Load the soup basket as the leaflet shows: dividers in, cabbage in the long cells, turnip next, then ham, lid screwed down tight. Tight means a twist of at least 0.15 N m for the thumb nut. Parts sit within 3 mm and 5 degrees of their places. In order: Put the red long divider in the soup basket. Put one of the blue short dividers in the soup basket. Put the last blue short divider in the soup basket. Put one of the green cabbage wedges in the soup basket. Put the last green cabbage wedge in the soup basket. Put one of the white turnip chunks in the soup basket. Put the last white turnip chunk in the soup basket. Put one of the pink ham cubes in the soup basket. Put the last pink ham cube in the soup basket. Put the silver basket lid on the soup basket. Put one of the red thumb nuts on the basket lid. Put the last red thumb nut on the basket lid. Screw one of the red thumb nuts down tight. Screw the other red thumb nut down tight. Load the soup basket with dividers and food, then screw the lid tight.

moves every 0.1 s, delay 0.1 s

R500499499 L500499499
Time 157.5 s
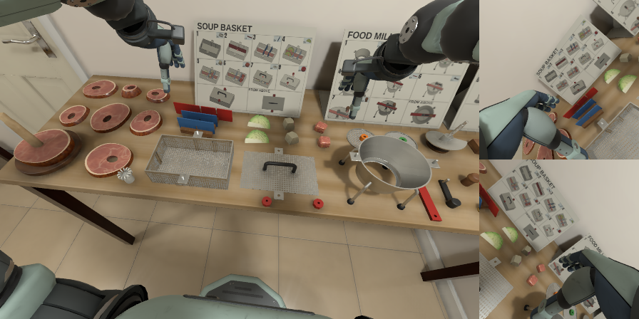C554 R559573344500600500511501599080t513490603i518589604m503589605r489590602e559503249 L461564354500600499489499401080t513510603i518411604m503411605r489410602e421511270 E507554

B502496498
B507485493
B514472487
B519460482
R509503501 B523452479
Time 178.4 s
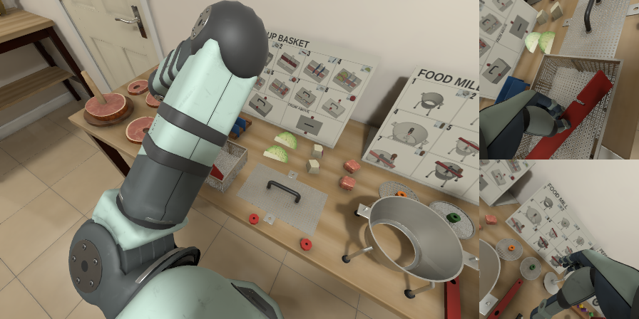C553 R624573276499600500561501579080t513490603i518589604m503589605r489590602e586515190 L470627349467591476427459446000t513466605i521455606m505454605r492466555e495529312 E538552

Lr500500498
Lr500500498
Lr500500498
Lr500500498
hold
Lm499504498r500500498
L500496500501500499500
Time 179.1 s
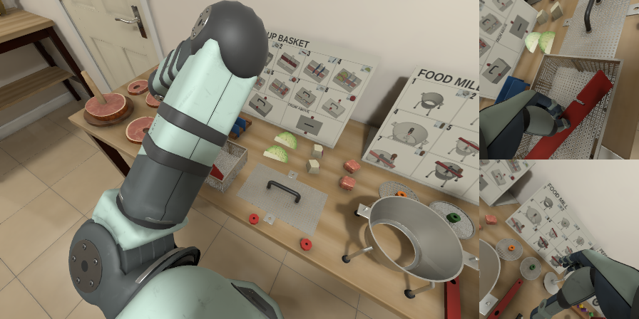C553 R624573276499600500561501579080t513490603i518589604m503589605r489590602e586515190 L470627349467591476427459446000t513465605i521455606m506454605r492466550e495529312 E538552

L503490499503500496500
L503486498505500493500r500499498
L501487498506500492500
L500486499508500490500
L499482499509500488500
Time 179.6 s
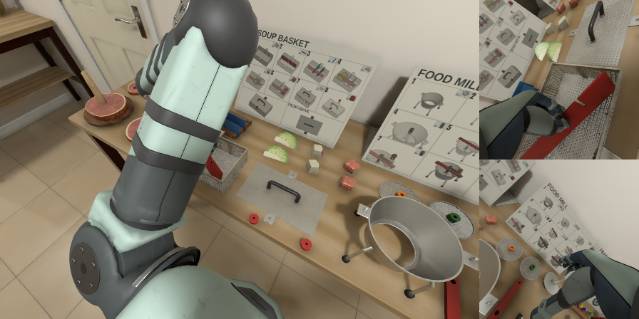C553 R624573276499600500561501579080t513490603i518589604m503589605r489590602e586515190 L472622349477596483423471443000t512465605i521455606m505454605r492465548e491524310 E538552

L498478499509500487500t502487495r500499499e477485497
L497476499508500488500
L498477500507498491500
L499481502505495493500
L501486503504491496500
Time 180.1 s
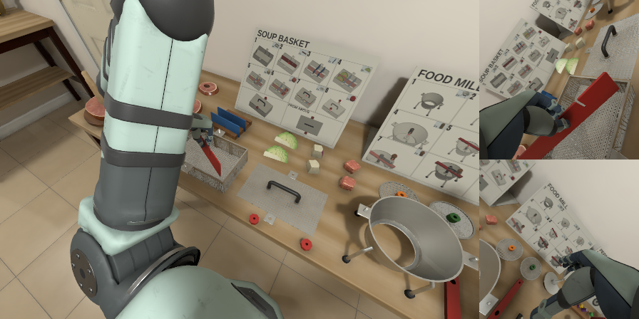C553 R624573276499600500561501579080t513490603i518589604m503589605r489590602e586515190 L472610350497600498421496439000t512465605i521455606m505453605r492464547e481516306 E538552

L501493502502487498500
L502497501500484500500
L502498502500483500500
L501499502500484500500
L500499501500487500500
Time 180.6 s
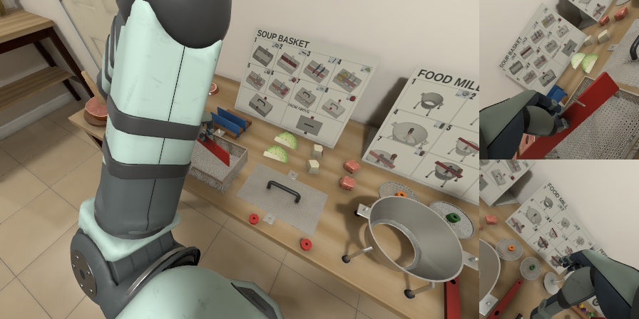C553 R624573276499600500561501579080t513490603i518589604m503589605r489590602e586515191 L473607352500600500440500420000t512465605i521455606m505453605r492464547e485515301 E538552

L500499500500492500500
hold
hold
hold
hold
Lt503487496i497508497
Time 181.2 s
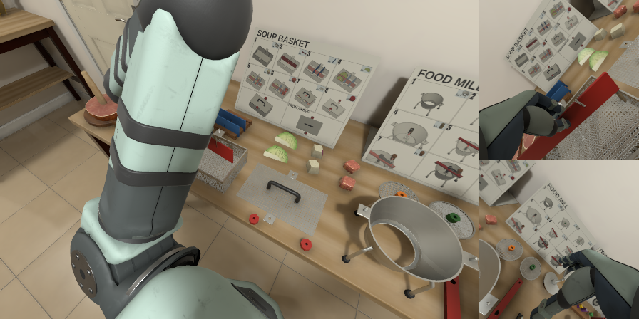C553 R624573276499600500561501579080t513490603i518589604m503589605r489590602e586515190 L473607352499600500448499415000t512465605i521455606m505453605r492464547e489515298 E538552

hold
hold
L499499498502498501500
L499499498504496502500
L499499497504495502500
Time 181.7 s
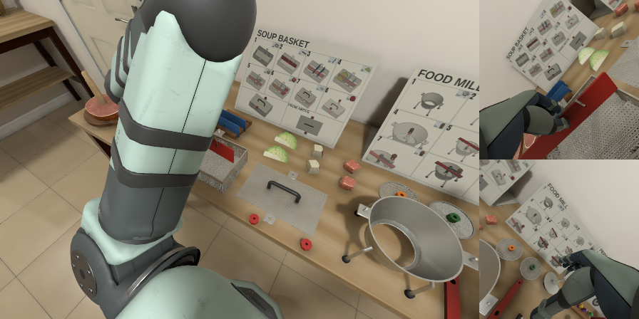C553 R624573276499600500561501579080t513490603i518589604m503589605r489590602e586515190 L473607352498600501449500414000t512465605i519455606m505453605r492464547e490515297 E538552

L499500497504494502500
L498500497504495502500
L499500498504496502500
L499502499
L499504499
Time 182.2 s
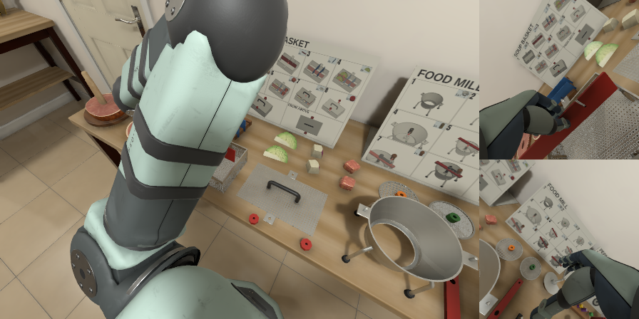C553 R624573276499600500561501579080t513490603i518589604m503589605r489590602e586515191 L473607351494599508457505410000t512465605i519455606m505453605r492464547e495517294 E538552

L499506499
L499506498
L500504498
L501503498
L501502499
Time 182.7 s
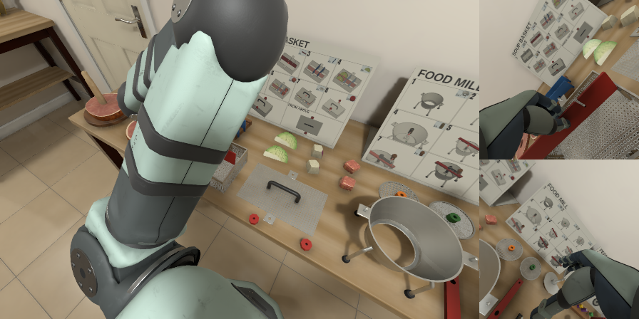C553 R624573276499600500561501579080t513490603i518589604m503589605r489590602e586515190 L473610351494599508457505410000t512465605i519455606m505453605r492464547e496518295 E538552

L500502499500500499500
L499503500499500498500e501503507
L499504500e500504507
L498504500499500499500e498502507
L498504500499500498500
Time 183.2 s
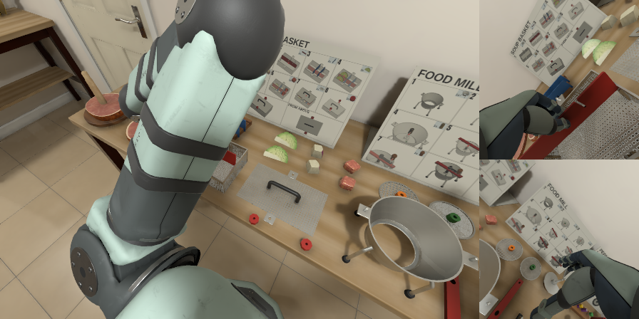C553 R624573276499600500561501579080t513490603i518589604m503589605r489590602e586515190 L473612351496600507457505410000t512465605i519455606m505453605r492464547e496519298 E538552

L498506499499500497500
L498508499499500497500
L498512500499500498500
L497515501499500499500
L497517501
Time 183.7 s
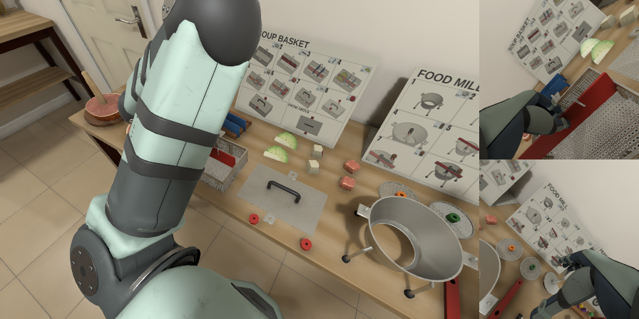C553 R624573276499600500561501579080t513490603i518589604m503589605r489590602e586515190 L473617351500600505458505410000t512465605i519455606m505453605r492464547e492520304 E538552

L499517500
L499517500
L499515499
L499509499
hold
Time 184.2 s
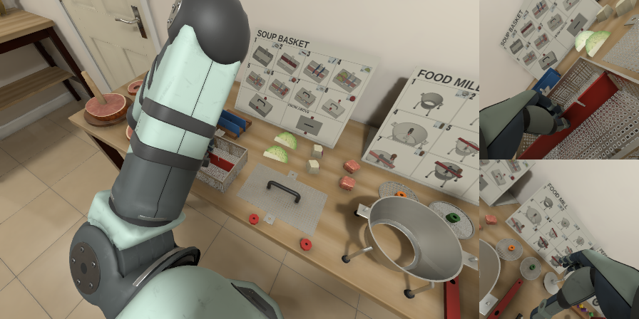C553 R624573276499600500561501579080t513490603i518589604m503589605r489590602e586515190 L472626351500600505458504410000t512465605i519455606m505453605r492464547e489525312 E538552

hold
hold
Lt502490496i499506498m500504499
Lt501497499i500502500m500501500
Lt500501500i500499500m500499500
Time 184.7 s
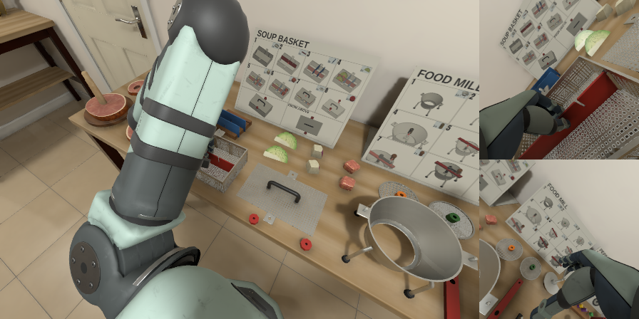C553 R624574276499600500561501579080t513490603i518589604m503589605r489590602e586515191 L472626351500600505458504410000t512465605i520455606m505453606r492464547e489526313 E538552

hold
Lt500501500i500497500
Li500498500m500499500
Lt500502500i500495500m500497500
L499499499t501507499i500495498m500493500r500501503
Lt501511499i500485497m500491500r500502505
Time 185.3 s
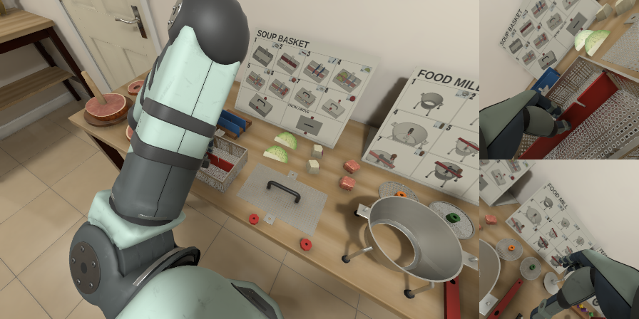C553 R624573276499600500561501579080t513490603i518589604m503589605r489590602e586515190 L472626351500600505458504410004t512469605i519454607m505450605r492464547e489526313 E538552

Lt500509499i501486499m500492500r500501506
Lt500505500i501493500m500496500r500501505
Lt500501500i501500501m500500499r500500504
Li500503500m500502500
hold
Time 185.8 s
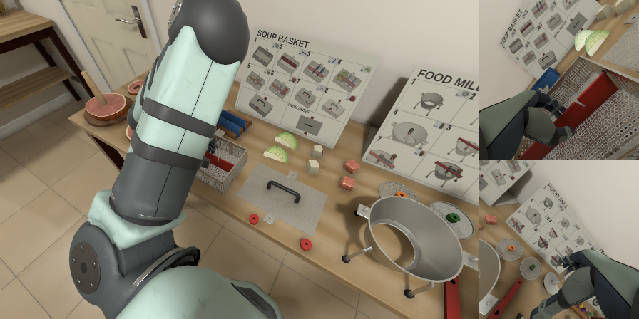C553 R624573276499600500561501579080t513490603i518589604m503589605r489590602e586515190 L472626351500600505458504410022t513478604i520443605m505443605r492466555e489526313 E538552

L499497499
L499486499
L499473500
L500465506e510485472
L503464516499501500500e510490477
L507476533498504500500e505500496
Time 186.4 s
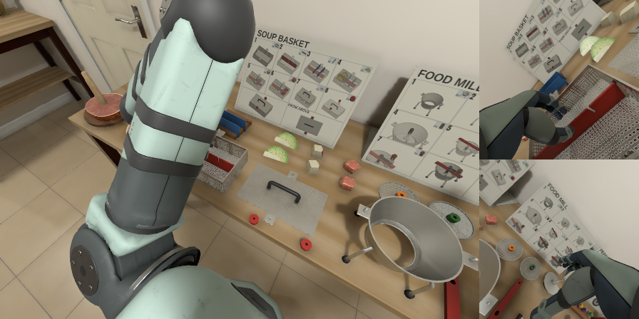C553 R624573276499600500561501579080t513490603i518589604m503589605r489590602e586515190 L472616352500600505458504410021t513478604i520444605m505444605r492466555e491520304 E538552

L509491548498507500500e497510517
L510499555498509500500e492515527
L510499556499508500500
L509500553499508500500
L507503549499508500500
